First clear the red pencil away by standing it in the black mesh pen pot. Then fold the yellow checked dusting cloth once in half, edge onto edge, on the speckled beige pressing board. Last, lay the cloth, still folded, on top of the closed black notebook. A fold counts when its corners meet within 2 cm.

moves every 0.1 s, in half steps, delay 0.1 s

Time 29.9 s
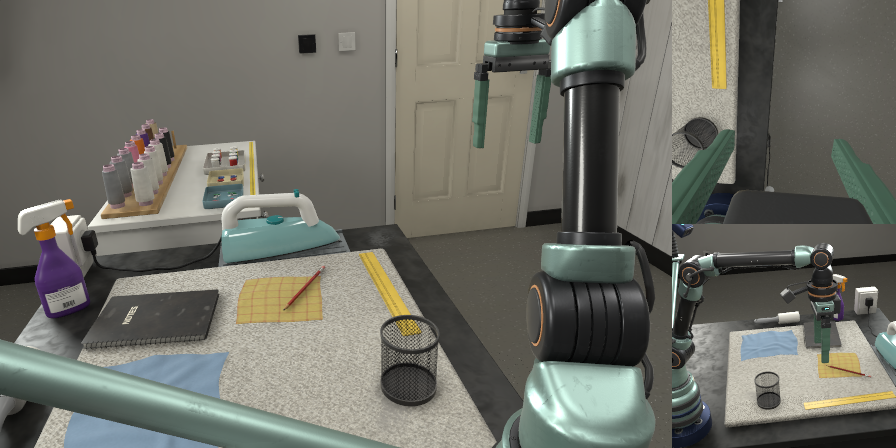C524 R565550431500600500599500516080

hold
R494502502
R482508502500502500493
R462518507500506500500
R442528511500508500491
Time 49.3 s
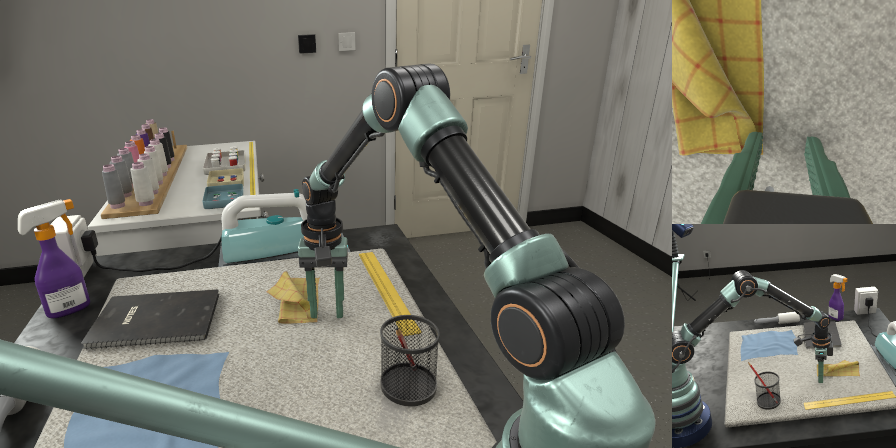C524 R493627435500600500600500494032

R498482500500500500497
R492462502500496500500
R470452515502488502497
R451454529506478502500
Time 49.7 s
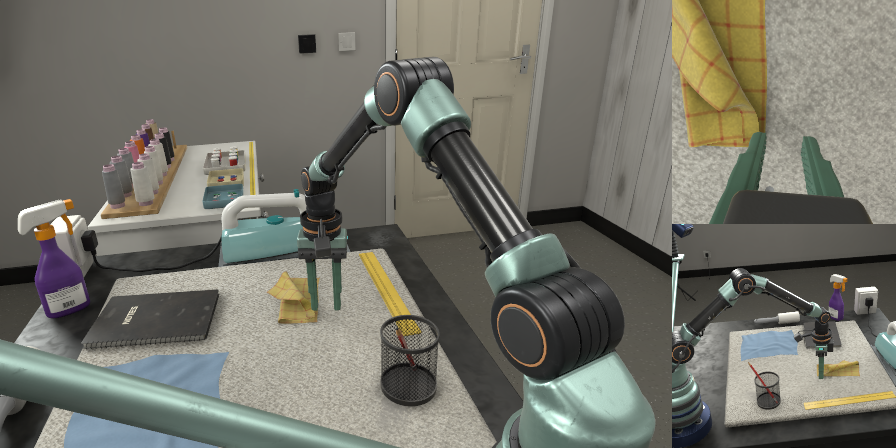C524 R491621436500600501600500498026

R439462539508470504497
R435474544510468504500
R439484547512468504500
R441492551512468504500
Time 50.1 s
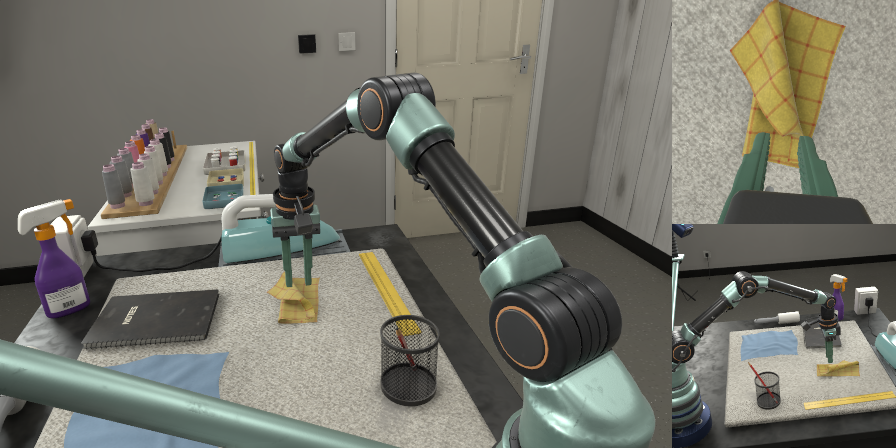C524 R477614446496600507598502521023

R447506553514468504500
R451520553514468504500
R457528551514470504500
R467532547514476504500
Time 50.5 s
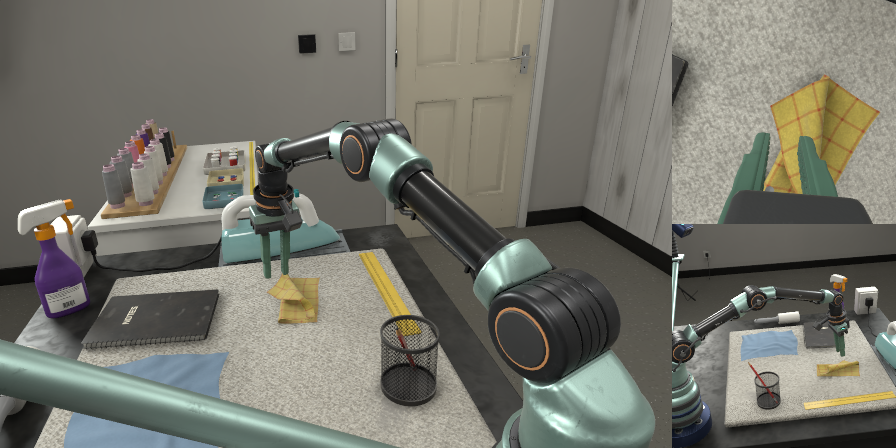C524 R468617456492599514591502542023

R479526533510484502500
R488516518506492502500
hold
R498500504502498500500
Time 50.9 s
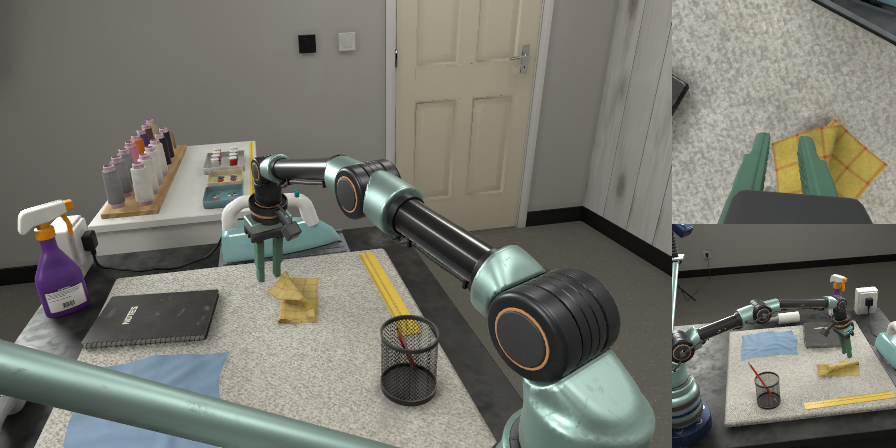C524 R464622462489598519586500551023

R500500502
R500500500500500500500
R500500500
R502504500
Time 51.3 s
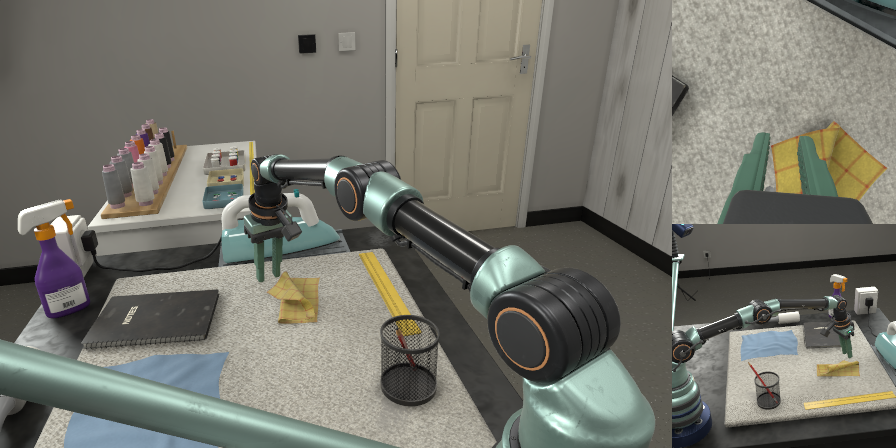C524 R464621462489597519585500552023

R506510498498502500500
R506510498498502498500
R506510498498500498500
R506510498
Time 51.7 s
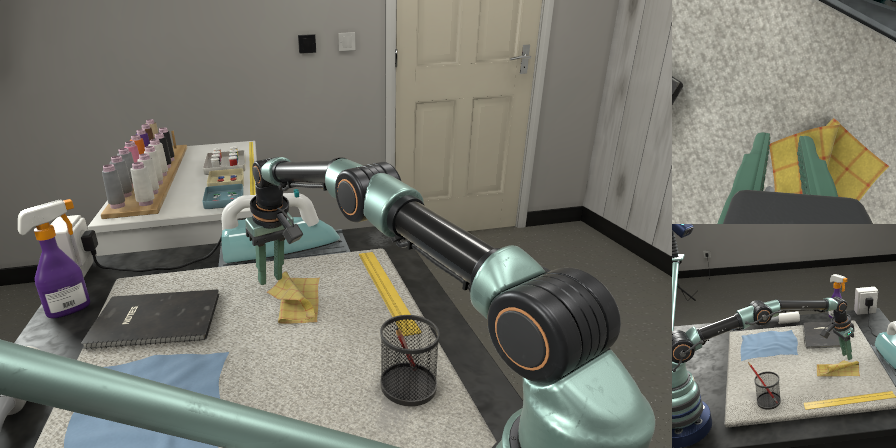C524 R465623461489598518586500551023

R506510498498500498500
R504510500
R502512500
R500510500
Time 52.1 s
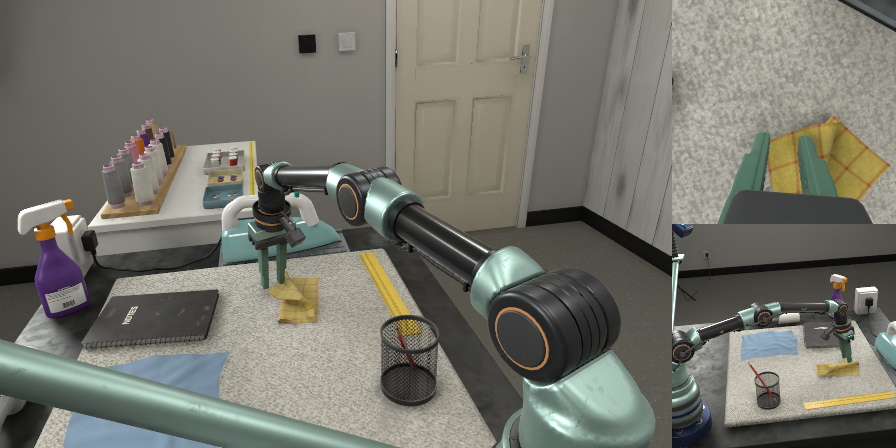C524 R466626461490598517586500551023

R500512500
R500512500
R500510500
R500500500500500500497
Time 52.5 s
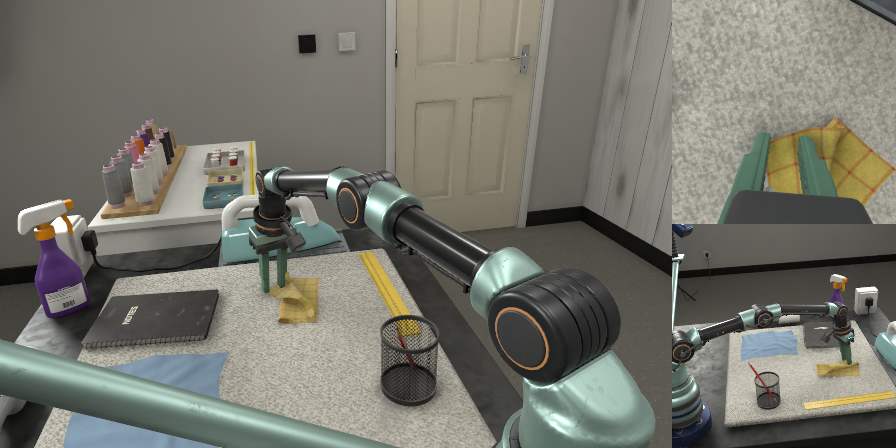C524 R466627461490598517586500551023

hold
hold
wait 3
R500504498
R500506498
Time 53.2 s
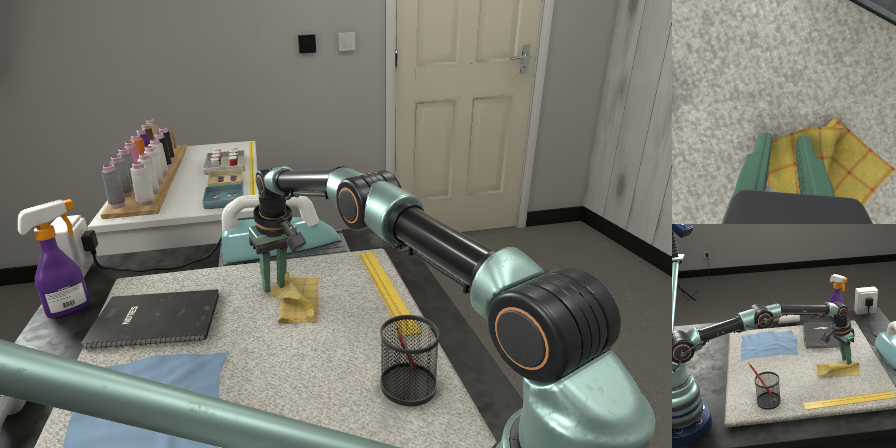C524 R466628461490598517586500551020

hold
R500506498498502500497
hold
R500506498500500500500
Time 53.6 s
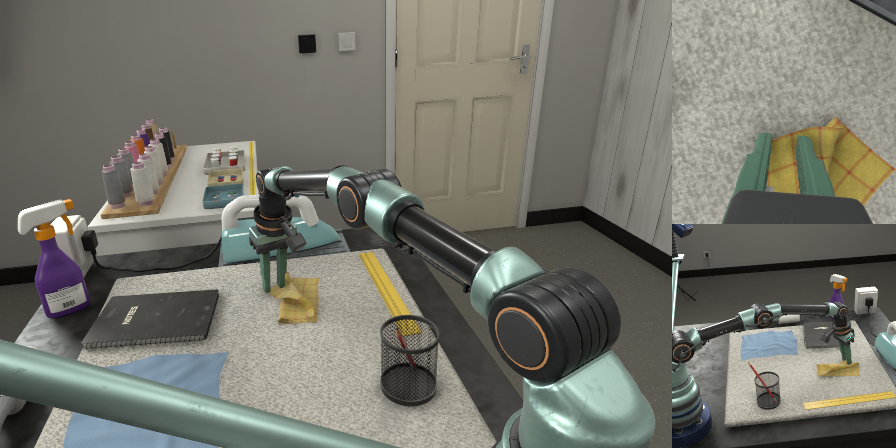C524 R466628461490598517586500551020

R498506498500498500497
hold
R498506496500500500497
hold
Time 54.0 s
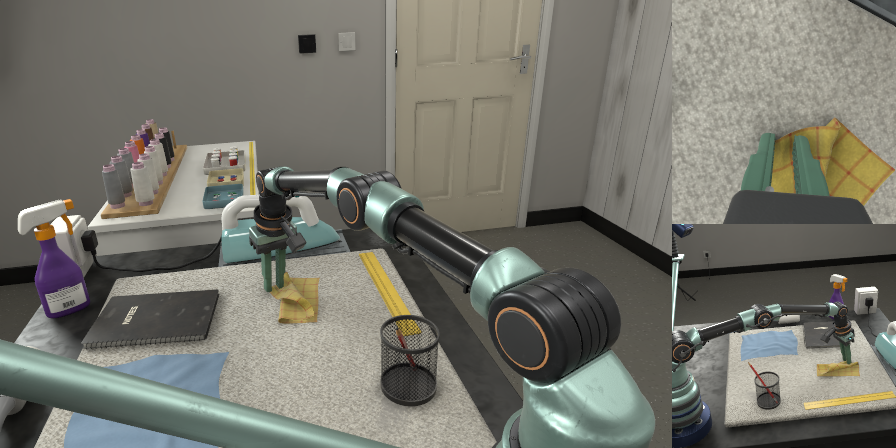C524 R466628461490598517586500551014

R500506498498500500497
hold
R500506498500500500497
hold
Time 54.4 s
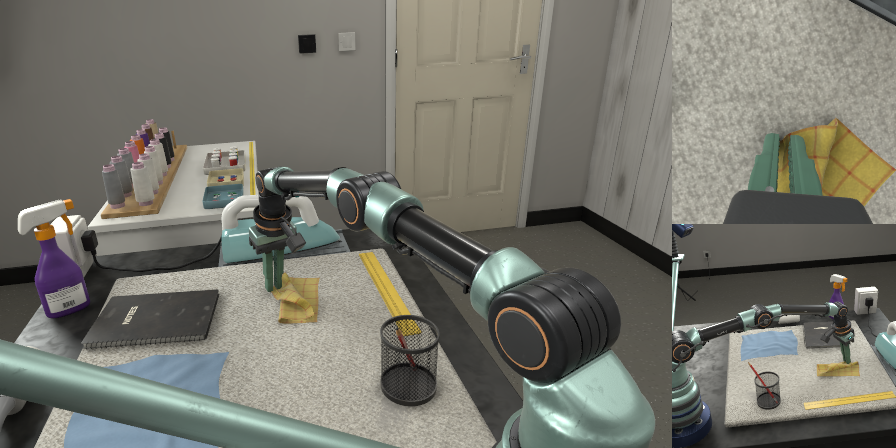C524 R466628461490598517586500551008

hold
R502504498
R504490500498500498500
R510472502
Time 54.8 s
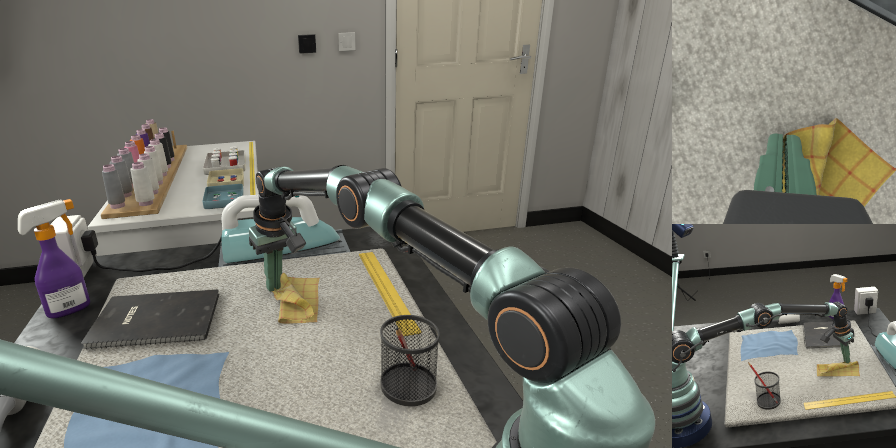C524 R466627461490598517586500551002

R520460508498500498500
R528456511498502498500
R532464513498502498500
R530476511
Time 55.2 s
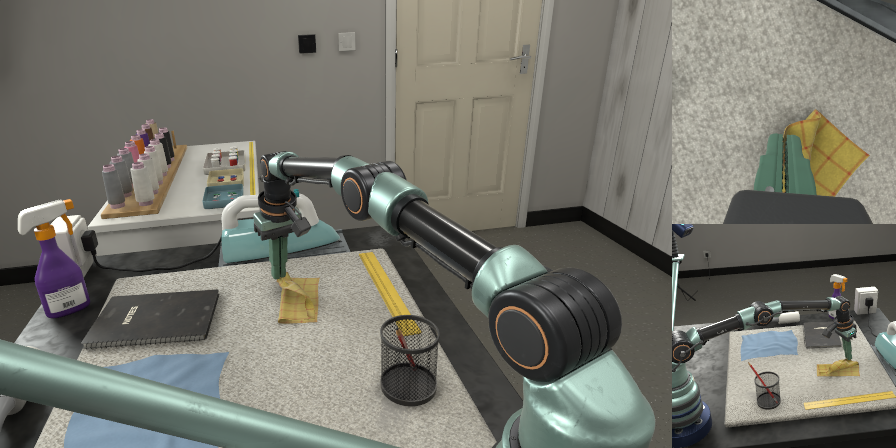C524 R471619463491598516586499550002

R518488508
hold
R502500500
hold
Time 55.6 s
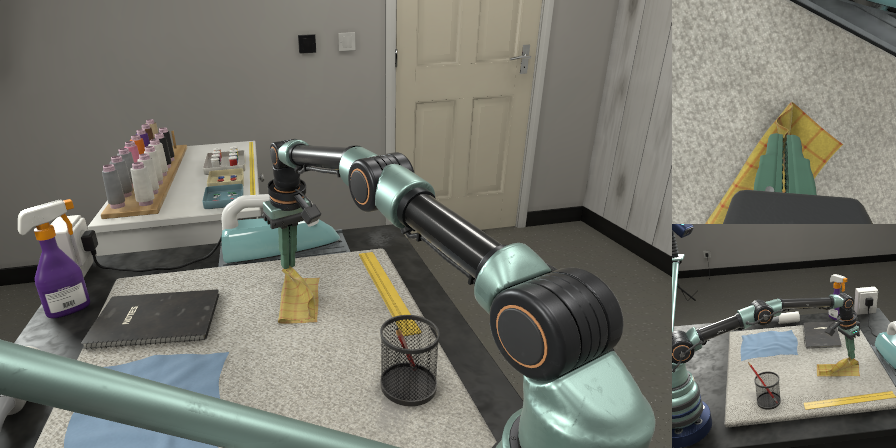C524 R474617464492598515586499550002

hold
hold
R512504506498502500500
R524510511498504500500
R532518515498506500500
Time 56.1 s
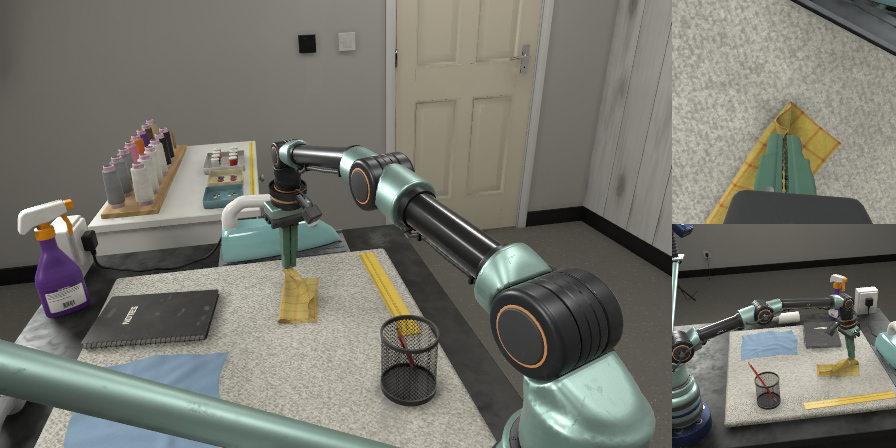C524 R476617465492599515587499549002

R536522515500508500500
R532528513500506500500
R522530509500504500500
R516526508
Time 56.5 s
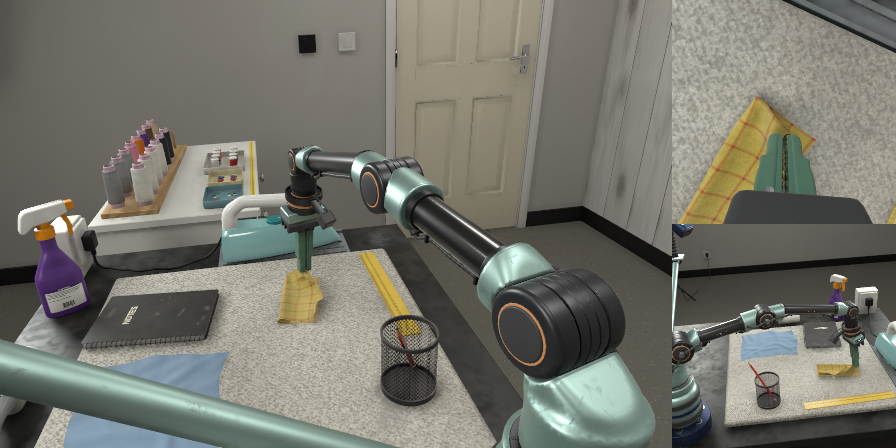C524 R482622468493599515589499546002

R510518506500502500500
R504510502
R502504500
hold
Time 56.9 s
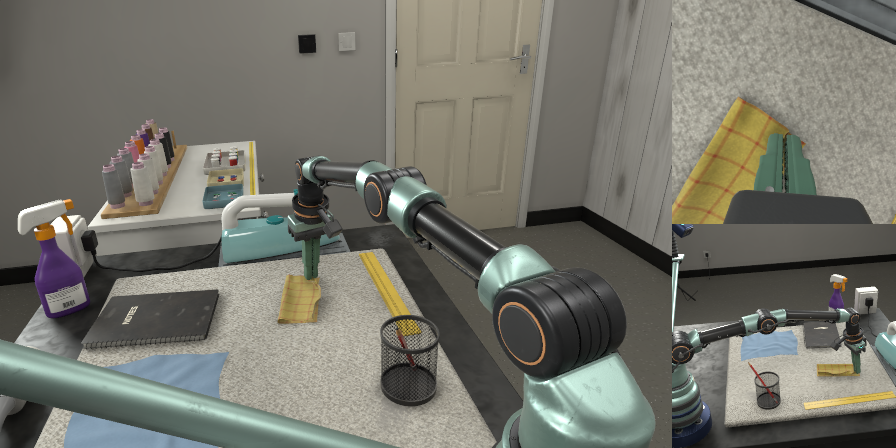C524 R484626469494599515590499544002

hold
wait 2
R500500500500500500540
R500500500500500500540
R500500500500500500540
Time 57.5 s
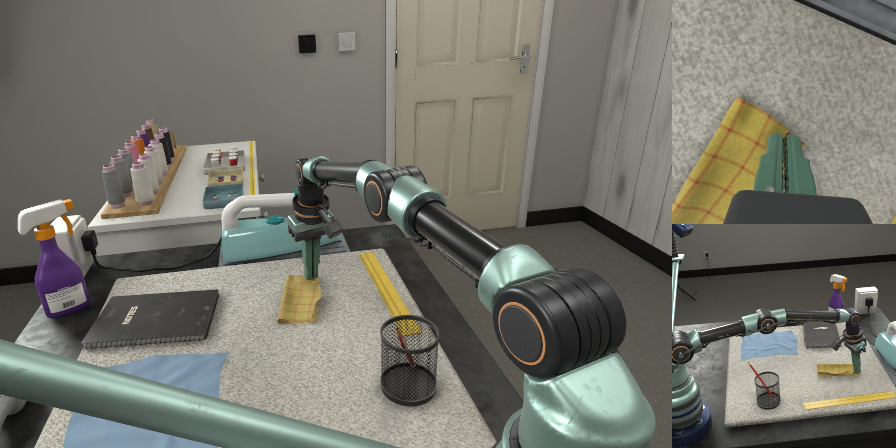C524 R485626469494599515590499544020

hold
R504498502500502500497
R516496510502504500500
R526496513502506500500
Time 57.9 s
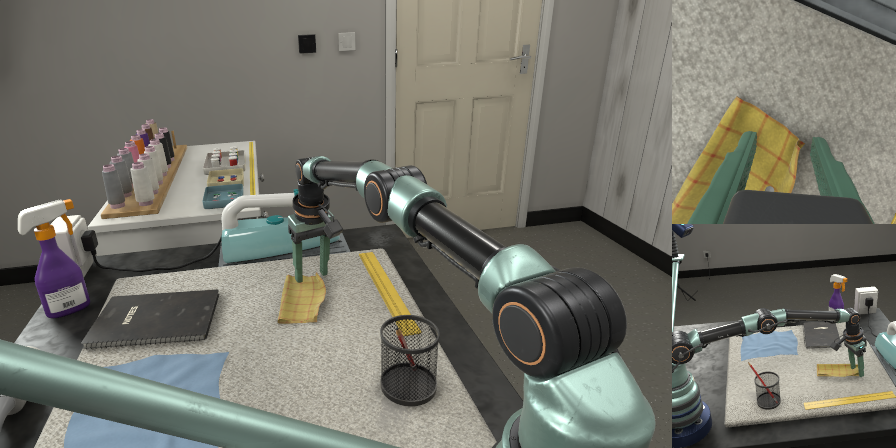C524 R485626469494599515590499543044

R530500515500506500497
R528504513500504500497
R520508510502504500497
R512506508502502502497
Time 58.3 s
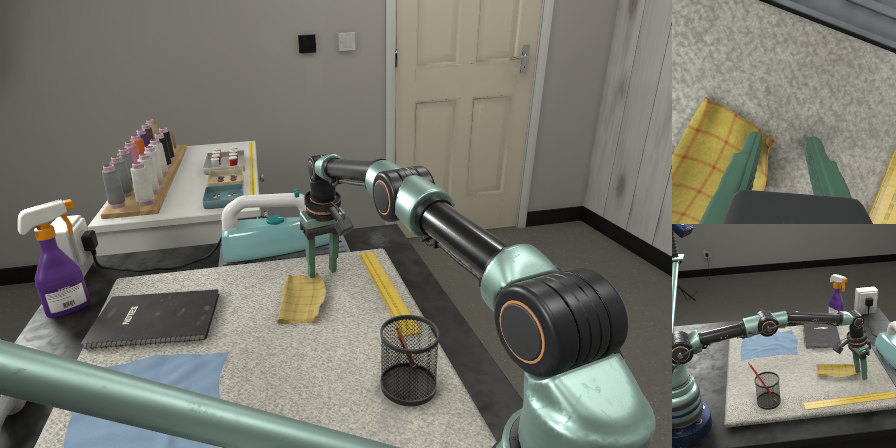C524 R491626472494599516592499540034

R508504504500502500497
R502494500500500500497
R496472498500500500497
R486462492500498500497
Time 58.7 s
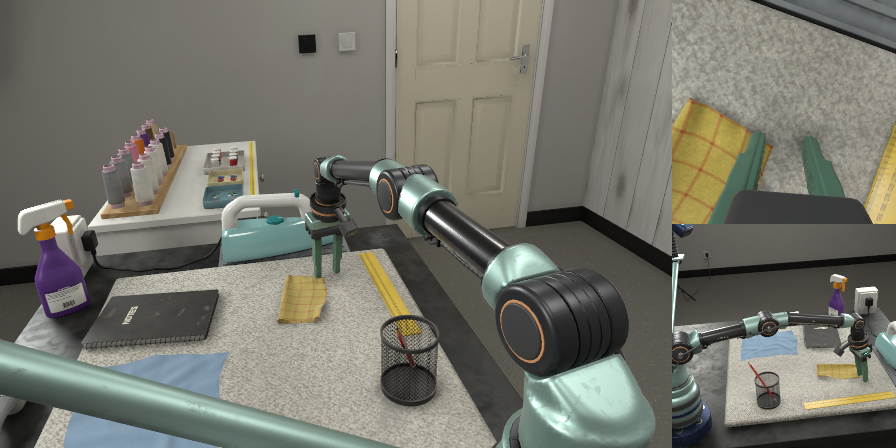C524 R492626473494598517592499539028

R474470481504498502497
R467480471506498504497
R461482465508498506500
R451484453512500508500
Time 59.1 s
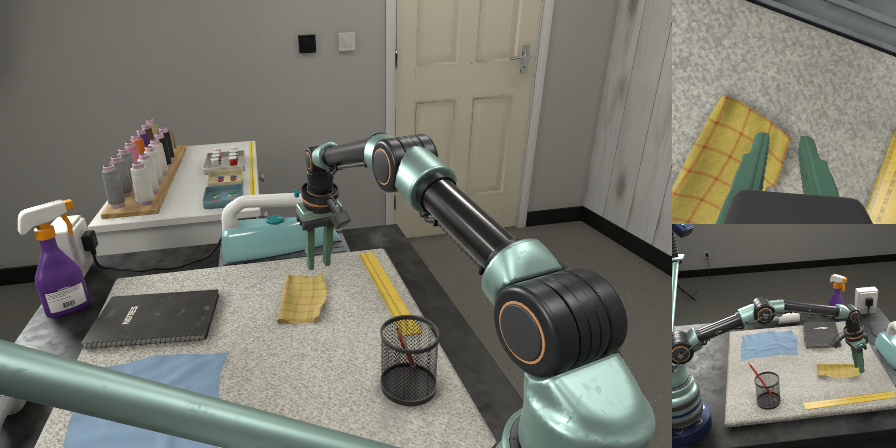C524 R487619468492598520591500540024

R445492443516500512500
R449506439518502516500
R457516441516504516500
R469518455512504514500
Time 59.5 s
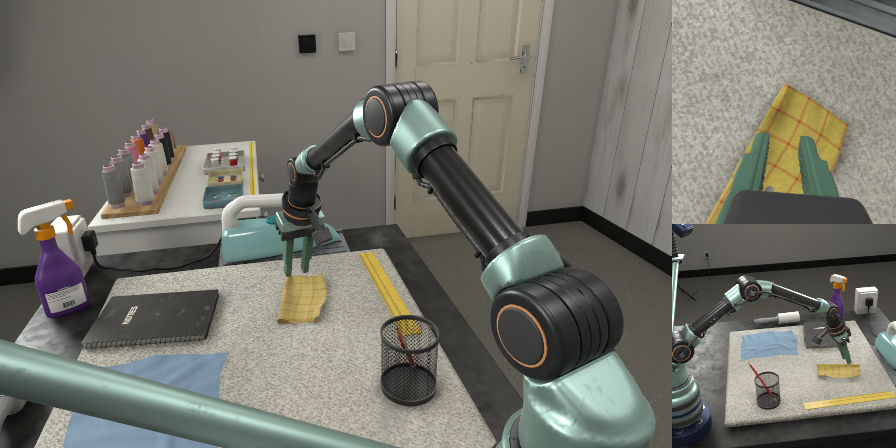C524 R477618458484594531592503540024

R483514474508502508500
R492508488
R496502496500500502500
hold
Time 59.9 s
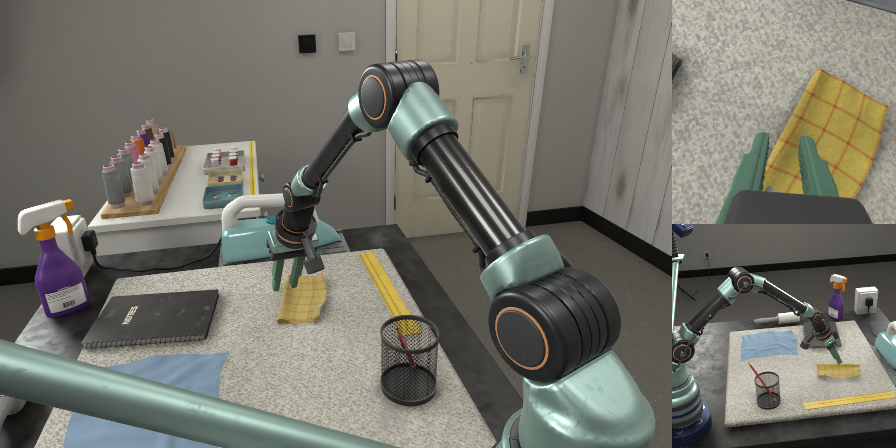C524 R472621452478590538592506539024

hold
R500502498
R500506500
R502510500
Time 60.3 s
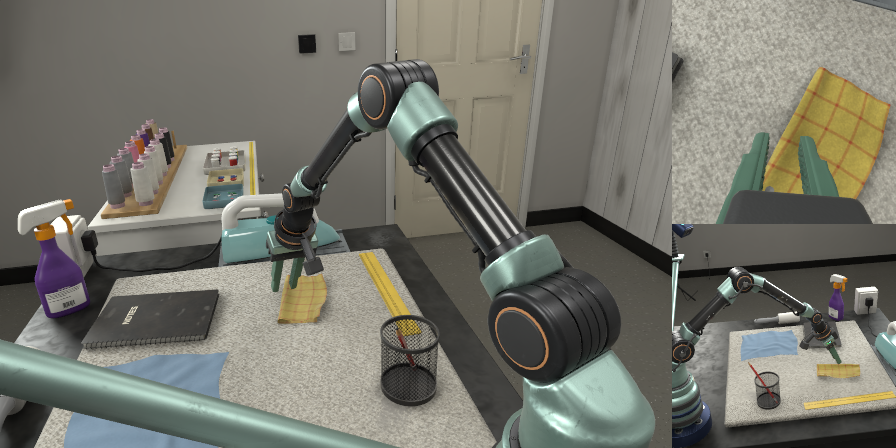C524 R472622451478590538592506539024

R502512500500500500500
R502512500
R502510500
R502510500
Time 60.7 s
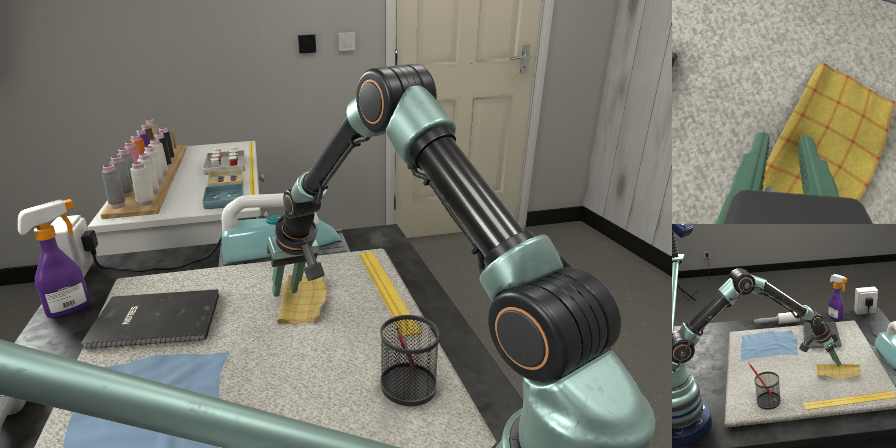C524 R472624451478590538592506538024

R502512500
R500512502
R500510500
R500510500
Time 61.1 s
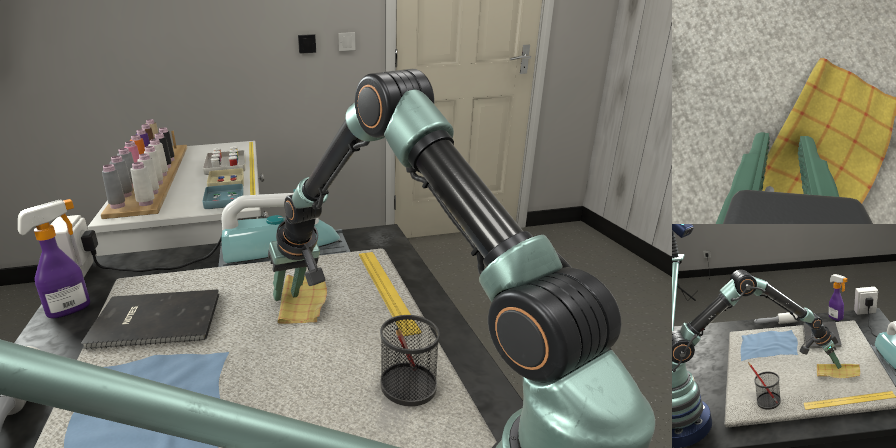C524 R473626452478590538592506538024

R500512500
R500500500
R500500498
hold
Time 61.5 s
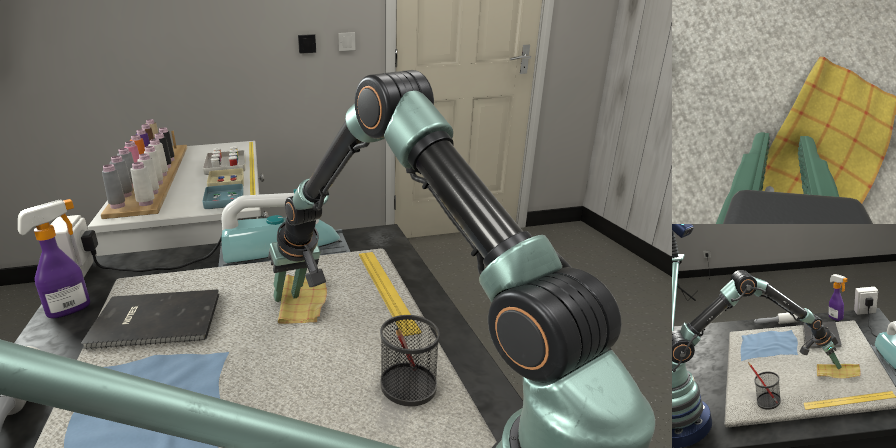C524 R473627452478590538592506538024

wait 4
R500502500500502500497
R504502500
R506502502
R504502502500500500497
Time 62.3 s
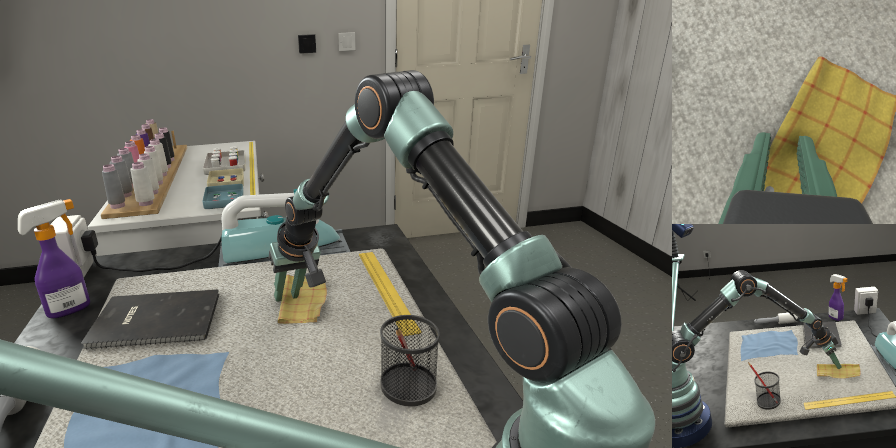C524 R473627452478590538592506538021

R502502500
R500502500498500500497
hold
R500502500500500500497
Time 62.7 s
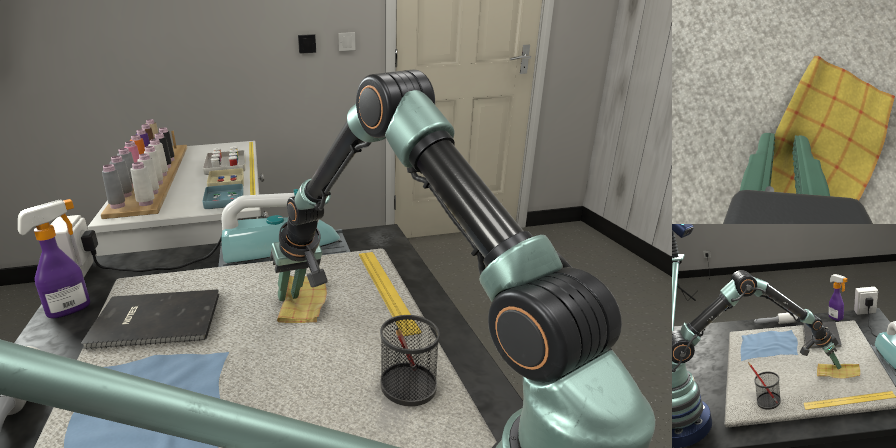C524 R474627452478590538592506538015

hold
R498502498500500500497
hold
R498502498500500500497
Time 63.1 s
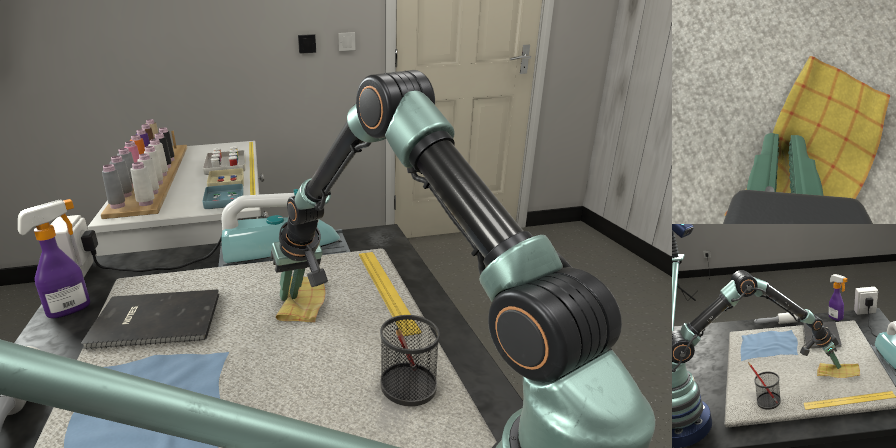C524 R474627452478590538592506538008

hold
R500502500500500500497
hold
hold
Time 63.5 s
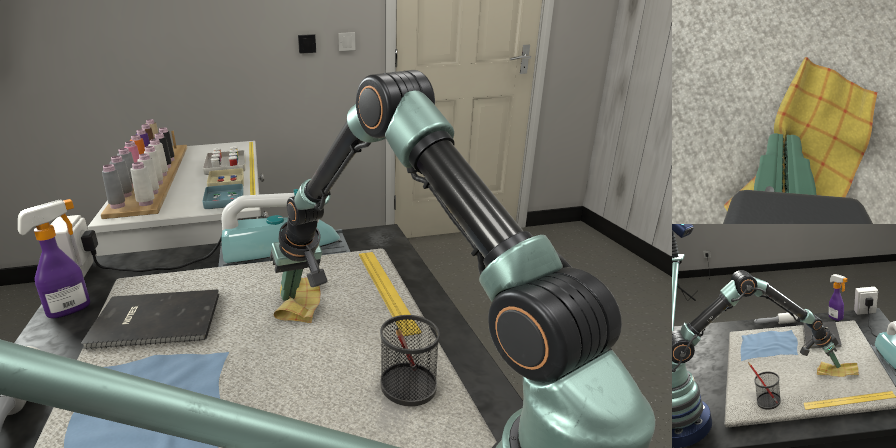C524 R474627452478590538592506538002

R498498500500500500507
R492486498
R486470498500498500500
R482464498
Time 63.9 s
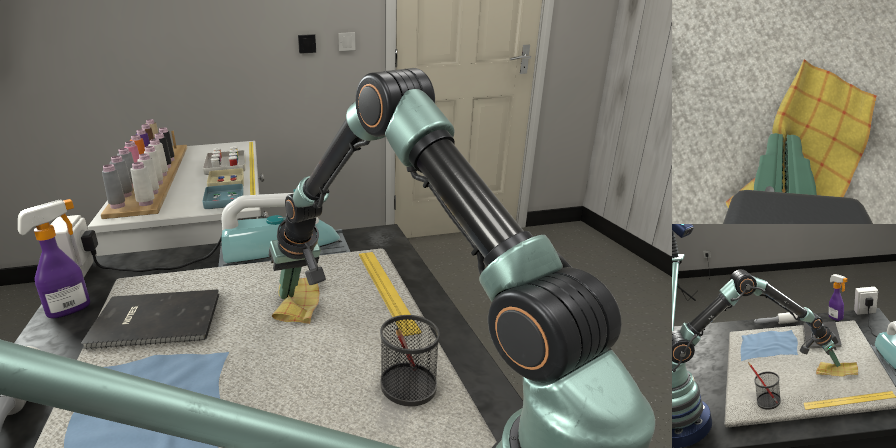C524 R472624452478590538592506538002

R482466498500498500500
R488478498500498500500
hold
hold
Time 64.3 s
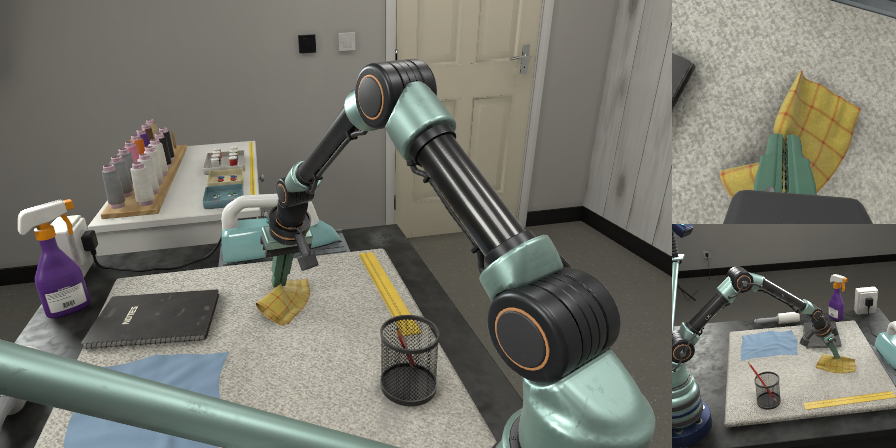C524 R470619451477590537592507539002

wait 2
R482496498502492498500
R462494495502482496500
R446492493504476494500
R432490490504472494500
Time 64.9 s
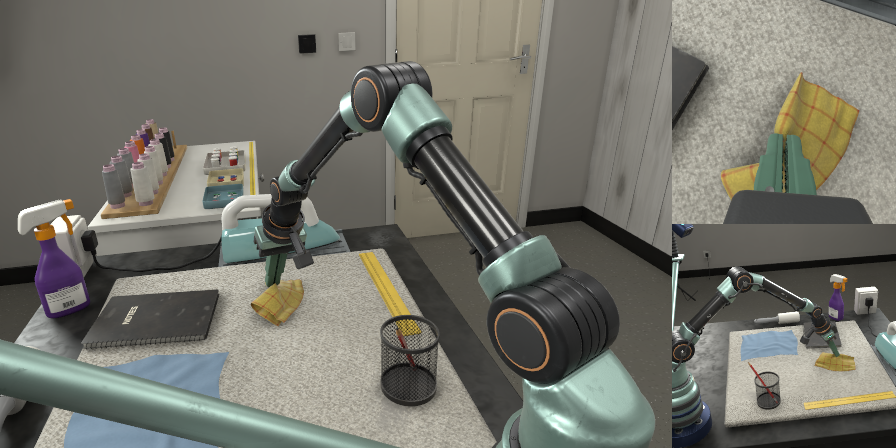C524 R464618451476590536588504547002

R428490490504470492500
R426494490504470492500
R424496488504472494500
R426496488504474494500
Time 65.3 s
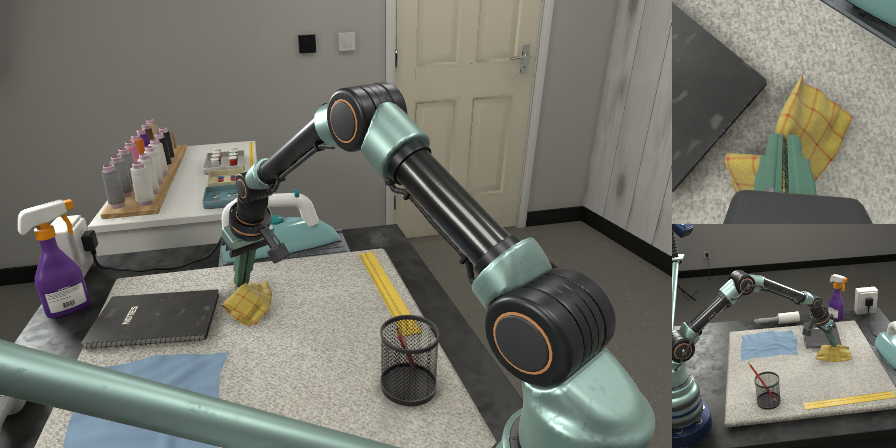C524 R450617449474591533577498564002

R424498486504472494500
R426500482504470494500
R430502480504472494500
R435502478504476496500
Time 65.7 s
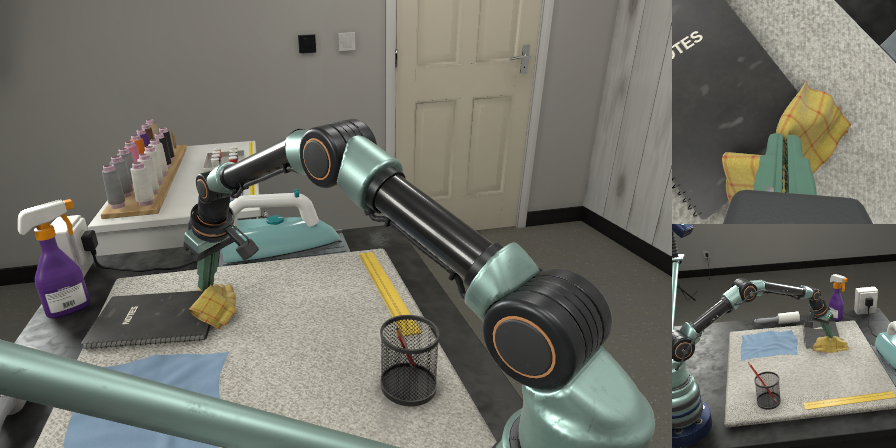C524 R435616446472591530561493579002

R447504477502482498500
R455504477502488498500
R461506477502490500500
R467508477502490500500
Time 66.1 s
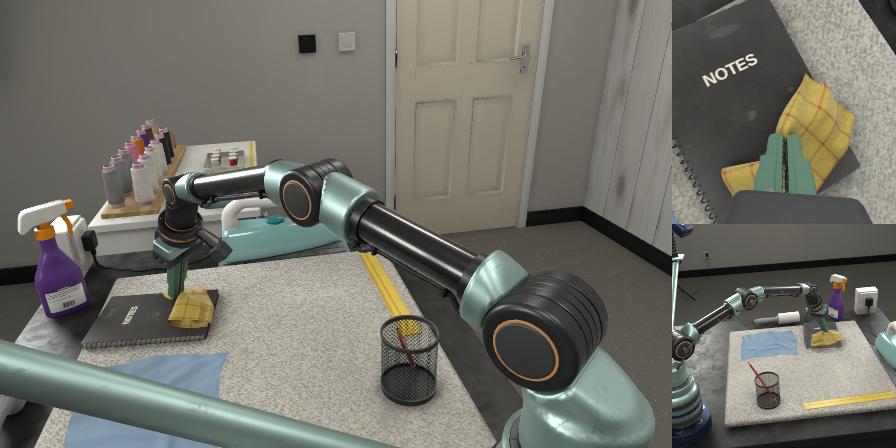C524 R422617441471592528548489587002

R469510475500492500500
R469512473500494500500
R471514471500492500500
R477516471500494500500
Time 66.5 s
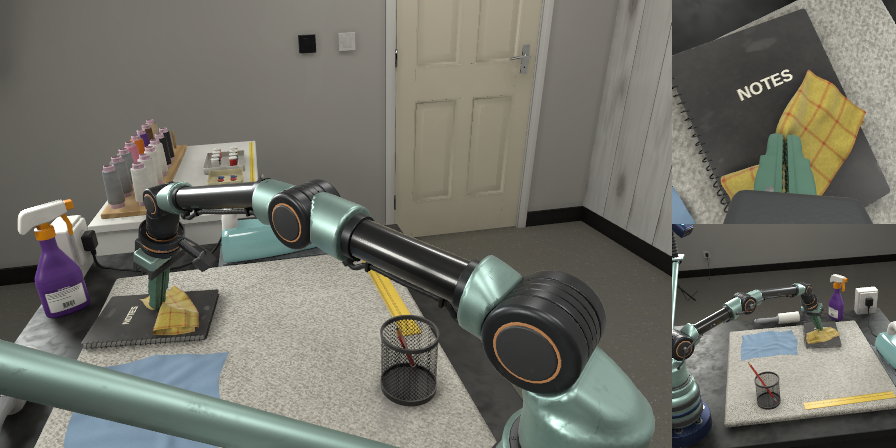C524 R415620435469591526543489590002

R481512474500494500500
R486510480
R492508488
hold
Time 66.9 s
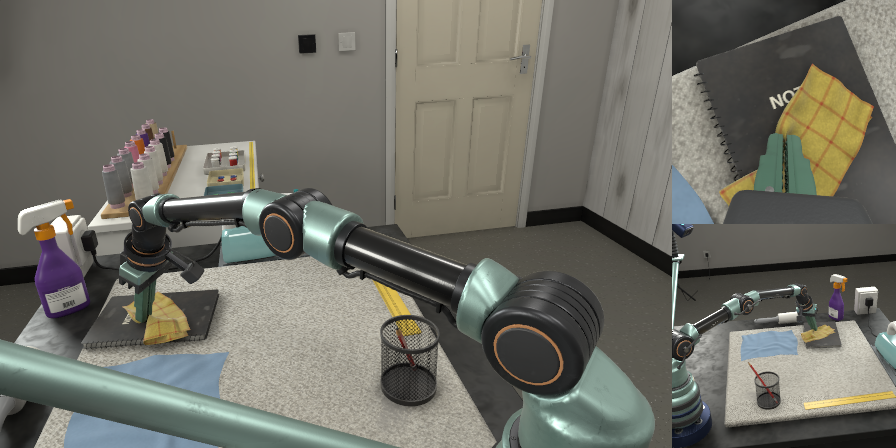C524 R411622430468592525540489591002

R500500498
hold
hold
R500500500500500498518
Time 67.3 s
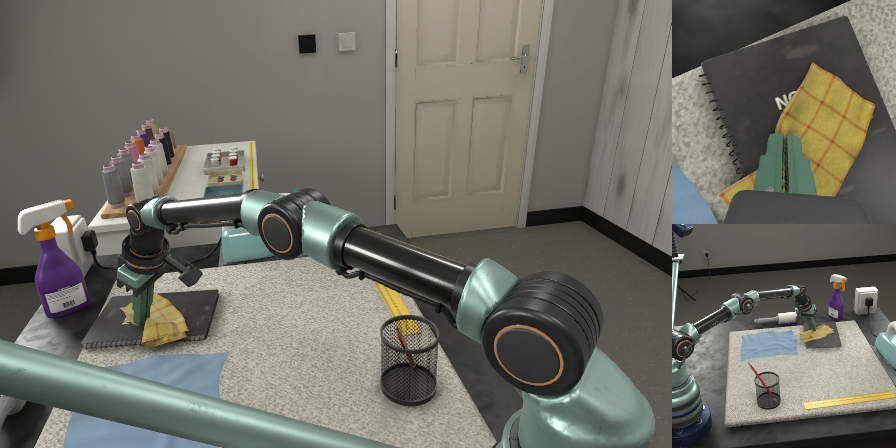C524 R411622430468592525540489591002

hold
R500500500500500500500
hold
R500496500
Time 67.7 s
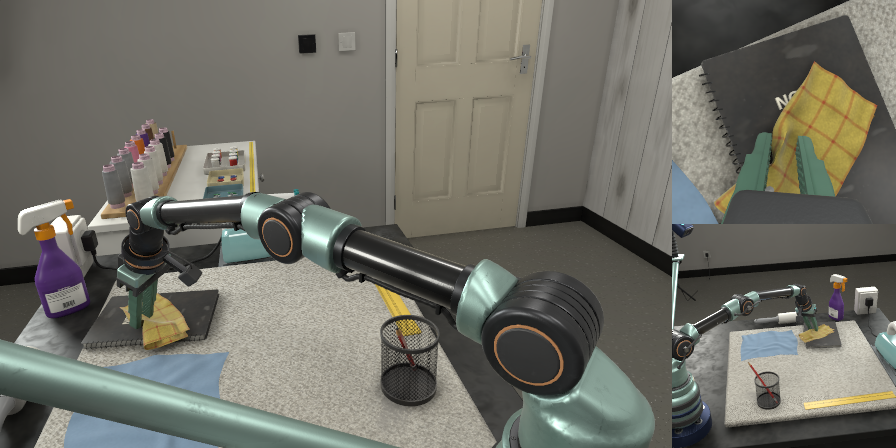C524 R411622430469592525540489591020

R502482498
R506464496500500500508
R512448492
R522438489498502496519
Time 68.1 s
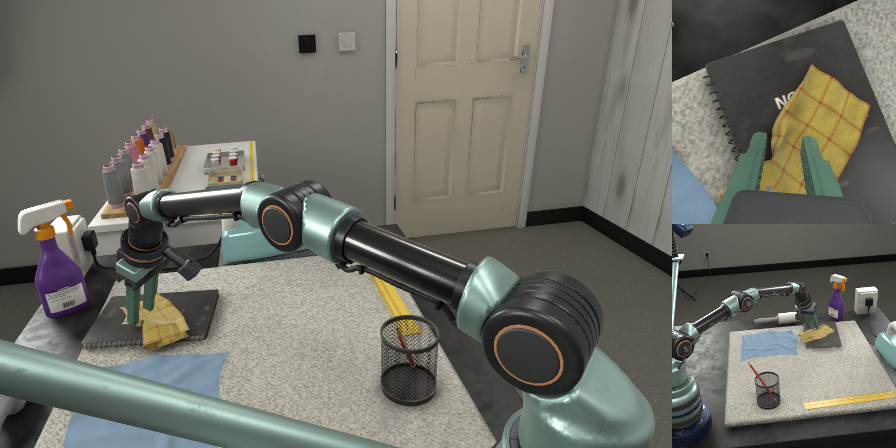C524 R412617429469592525540489591028

R542430487490506490500
R560432487484508482518
R570444486479510478500
R570462488477512477513
